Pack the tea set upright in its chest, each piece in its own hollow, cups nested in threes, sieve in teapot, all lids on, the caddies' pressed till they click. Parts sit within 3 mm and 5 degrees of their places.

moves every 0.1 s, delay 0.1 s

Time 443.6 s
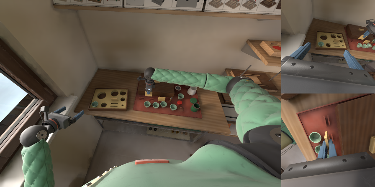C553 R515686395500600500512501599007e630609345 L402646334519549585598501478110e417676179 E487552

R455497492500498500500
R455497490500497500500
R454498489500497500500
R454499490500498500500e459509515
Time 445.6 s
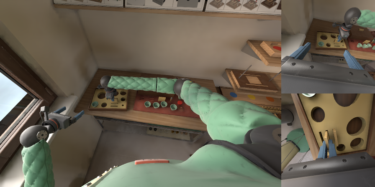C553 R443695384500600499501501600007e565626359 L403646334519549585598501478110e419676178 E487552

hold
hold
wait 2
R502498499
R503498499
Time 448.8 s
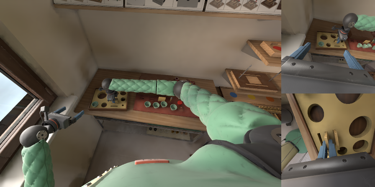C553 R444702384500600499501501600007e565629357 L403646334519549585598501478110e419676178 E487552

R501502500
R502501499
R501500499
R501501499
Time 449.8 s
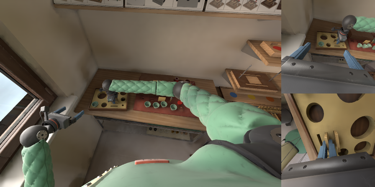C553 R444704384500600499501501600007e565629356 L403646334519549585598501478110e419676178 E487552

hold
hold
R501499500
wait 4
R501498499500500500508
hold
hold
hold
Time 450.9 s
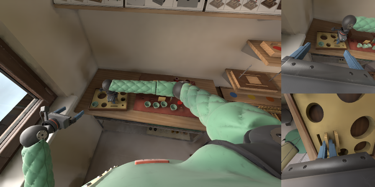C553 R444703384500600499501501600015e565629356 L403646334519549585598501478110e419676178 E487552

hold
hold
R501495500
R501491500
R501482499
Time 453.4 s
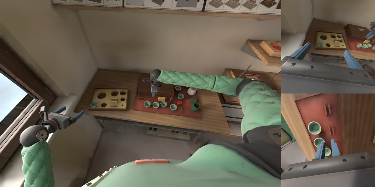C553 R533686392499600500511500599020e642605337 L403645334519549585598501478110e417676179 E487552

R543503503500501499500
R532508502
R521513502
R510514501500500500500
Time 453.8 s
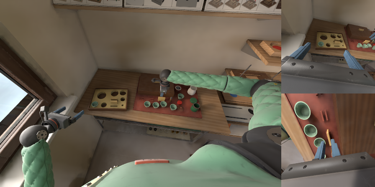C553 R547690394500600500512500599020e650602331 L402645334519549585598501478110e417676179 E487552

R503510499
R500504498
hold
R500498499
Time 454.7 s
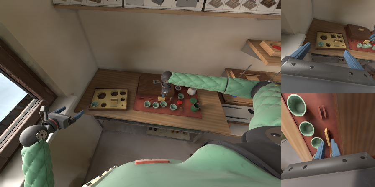C553 R548693394500600500512500599020e650602330 L402645334519549585598501478110e417676179 E487552

R497498499
hold
hold
hold
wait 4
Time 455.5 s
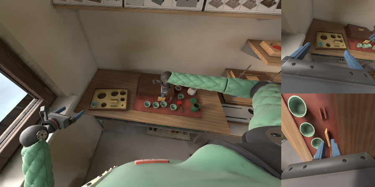C553 R547693394500600500512500599020e650603330 L402645334519549585598501478110e417676179 E487552

R499499498
R499501498
R499504498
R500509499500501500500
R500514499
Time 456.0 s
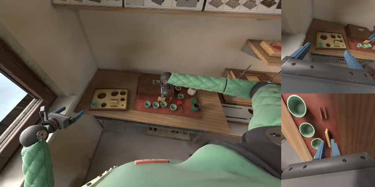C553 R547695393500600500512500599020e649603330 L402645334519549585598501478110e417676179 E487552

R500516499
R499516498
R499512498
R499508498
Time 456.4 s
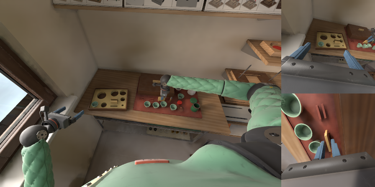C553 R547702393500600500513500599020e648606330 L402645334519549585598501478110e417676179 E487552

hold
hold
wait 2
R500498499500500500494
hold
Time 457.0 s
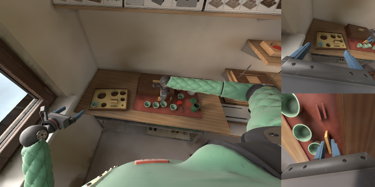C553 R547703393500600500513500599020e647607330 L402645334519549585598501478110e417676179 E487552

R499499499
R499499499500500500495
hold
R500498499501500500497
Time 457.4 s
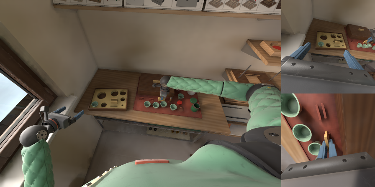C553 R547703393500600499513501599008e647607330 L402645334519549585598501478110e417676179 E487552

R499498499
hold
hold
hold
R500495499
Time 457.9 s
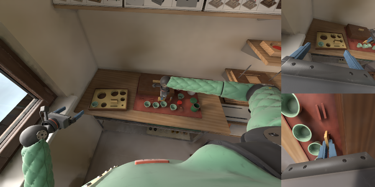C553 R547703393500600500513500599007e648607330 L402645334519549585598501478110e417676179 E487552

R500491499e499495504
R500484499
R498478498
R495470497
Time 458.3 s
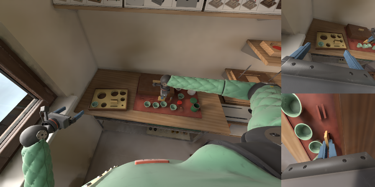C553 R547699393500600500513500599007e648605330 L402646334519549585598501478110e417676179 E487552

R490465496
R477468495
R464475493499499500500
R455486492
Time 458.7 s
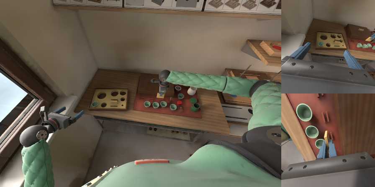C553 R541687392499600500513500599007e648602332 L402646334519549585598501478110e417676179 E487552

R454494493500498500500
R454499492e467514521
R454498492500498500500
R454498492500498500500
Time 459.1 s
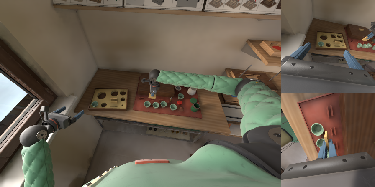C553 R523685389499600500511500599007e638607339 L402646334519549585598501478110e417676179 E487552

R453499490500498500500
R453499490500498500500
R453498491500498500500
R452498493501498500500
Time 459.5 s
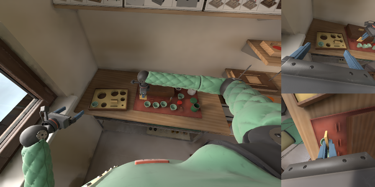C553 R501685386499600499507501600007e620615348 L403645334519549585598501478110e418676179 E487552

R453499493501498500500
R453499492
R453498491500498500500e457508514
R454497491500498500500
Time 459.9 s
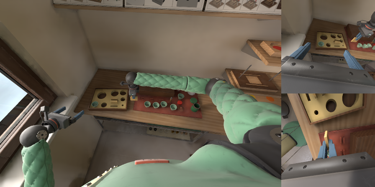C553 R482685383500600500505500600007e603620353 L403646334519549585598501478110e418676178 E487552

R454496491500498500500
R454498491500498500500
R453498492
R454499492501499501500
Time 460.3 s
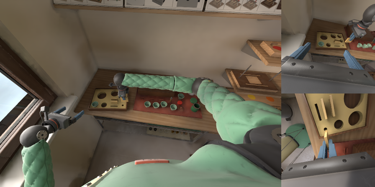C553 R465685380500600500502500600007e591622357 L403646334519549585598501478110e418676178 E487552

R456500492501499501500
R460505492
R467511493500499500500e464505501
R479518495
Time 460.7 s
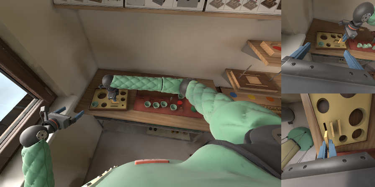C553 R448687378500600500501500600007e574625358 L403646334519549585598501478110e419676178 E487552

R490519498
R499516499
R501509499
hold
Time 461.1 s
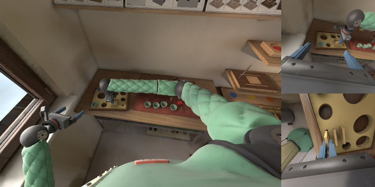C553 R444694377500600500501500600007e567628357 L403646334519549585598501478110e419676178 E487552

R501500499
hold
hold
hold
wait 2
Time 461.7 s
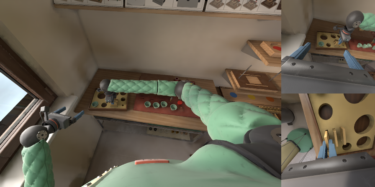C553 R444695377500600500501500600007e567628357 L403646334519549585598501478110e419676178 E487552

R503499499
hold
hold
R501498500
hold
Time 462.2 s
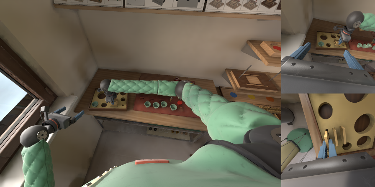C553 R444695377500600500501500600007e568628357 L403646334519549585598501478110e419676178 E487552

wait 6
R501500499
R500502499
R500503498
R501503499
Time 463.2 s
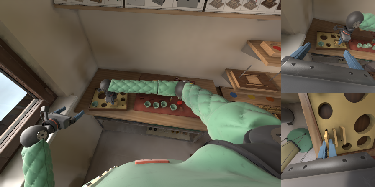C553 R444696377500600500501500600007e567629356 L403646334519549585598501478110e419676178 E487552

R501503499
R501503500
R500502500
R501502500
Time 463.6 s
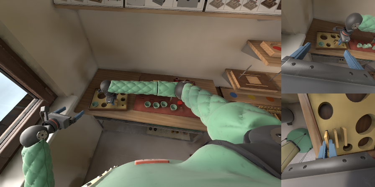C553 R444698377500600500501500600007e567630356 L403646334519549585598501478110e419676178 E487552

R501501499
R502501499
R502502499
R502503499
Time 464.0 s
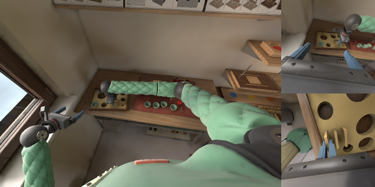C553 R444699377500600500501500600007e567630356 L403646334519549585598501478110e419676178 E487552

R501503499
R501503499
R501504499
R501503499
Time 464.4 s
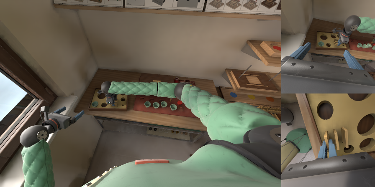C553 R444701377500600500501500600007e567631355 L403646334519549585598501478110e419676178 E487552

R500503499
R501502499
R501502499
R501501499
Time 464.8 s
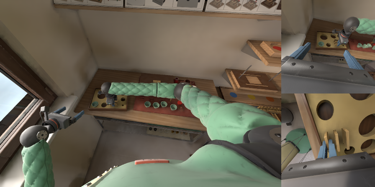C553 R444703377500600500501500600007e567631355 L403646334519549585598501478110e419676178 E487552

R501501499
R501501500
R502501500
R501501499
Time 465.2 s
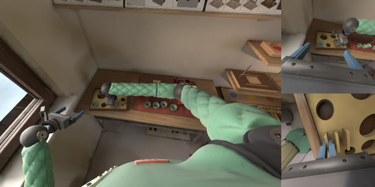C553 R444704377500600500501500600007e566632354 L403646334519549585598501478110e419676178 E487552

R501498499
hold
hold
hold
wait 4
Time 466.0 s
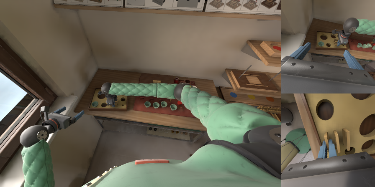C553 R444704377500600500501500600007e566632354 L403646334519549585598501478110e419676178 E487552

hold
hold
hold
R501499499500500500508
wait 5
R501495500
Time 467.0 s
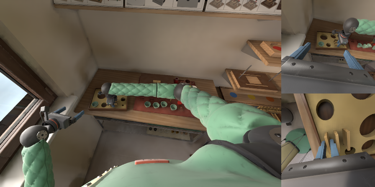C553 R444704377500600500501500600015e566632354 L403646334519549585598501478110e419676178 E487552

R501491500
R501483499
R502477499
R505469500
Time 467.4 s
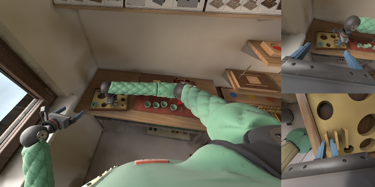C553 R444698377500600500501500600015e567630356 L403646334519549585598501478110e419676178 E487552

R512465501
R526471501
R541481502500500500540
R550491503500500500540
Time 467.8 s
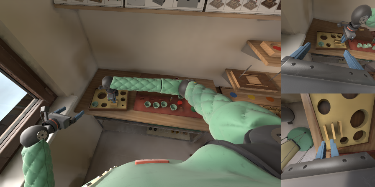C553 R454687378500600500501500600015e578626357 L403646334519549585598501478110e419676178 E487552

R550496503499500500540e543492496
R549499502499500500537
R548500502
R550500502
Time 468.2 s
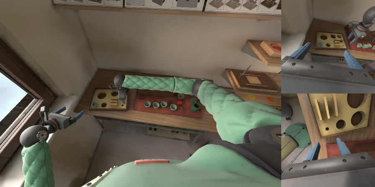C553 R470687379499600500501500600065e591623355 L403646334519549585598501478110e418676178 E487552

R551498502
R550498501
R550499501e541487489
R549500501
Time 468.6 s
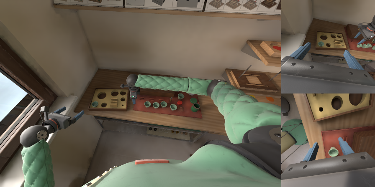C553 R493686380499600500501500600066e614618349 L403646334519549585598501478110e418676178 E487552

R549501500
R545505499
R539510500
R525516500
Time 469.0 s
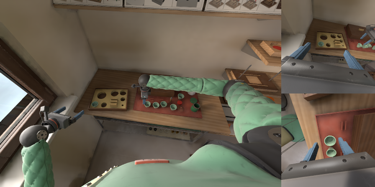C553 R511689380499600500501500600066e629614342 L403645334519549585598501478110e417676179 E487552

R514519500
R505515500
R502510500
hold
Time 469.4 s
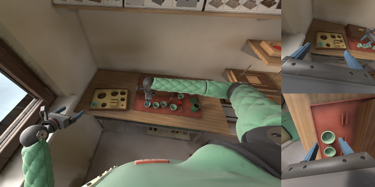C553 R515695381499600499501501600066e631615340 L402645334519549585598501478110e417676179 E487552

hold
hold
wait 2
R499499499
R498499499
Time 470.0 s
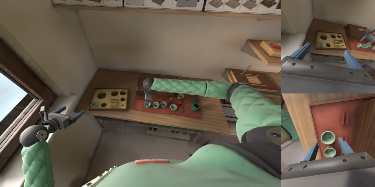C553 R515696381499600499501501600066e631615340 L403645334519549585598501478110e418676179 E487552

R497500498
hold
hold
R499498499
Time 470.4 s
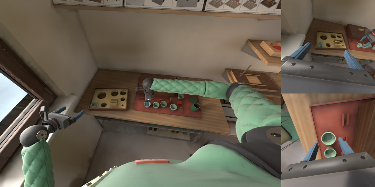C553 R515696380499600499501501600066e631615340 L403645334519549585598501478110e418676179 E487552

hold
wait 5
R501508500
R502518501
R502523500e494507499
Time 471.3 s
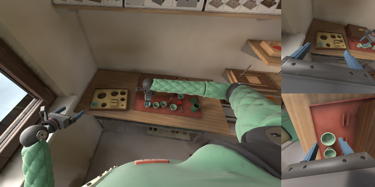C553 R515700381499600499501501600066e630617339 L403645334519549585598501478110e418676179 E487552

R501520500
R500512500501501500500
hold
hold
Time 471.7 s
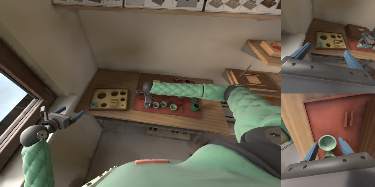C553 R515706381499600500501500600066e629618339 L403646334519549585598501478110e418676179 E487552

R500499498
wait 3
R500498499
hold
hold
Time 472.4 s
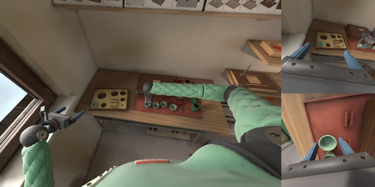C553 R516706381499600500501500600066e629619339 L403646334519549585598501478110e418676179 E487552

hold
R500499499500500500496
hold
R500499499500500500496
R499498499
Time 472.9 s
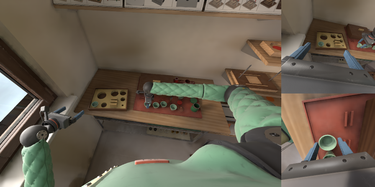C553 R516706381499600500501500600058e629619339 L403646334519549585598501478110e418676179 E487552

R499498499500500500496
hold
R500499499500500500496
hold
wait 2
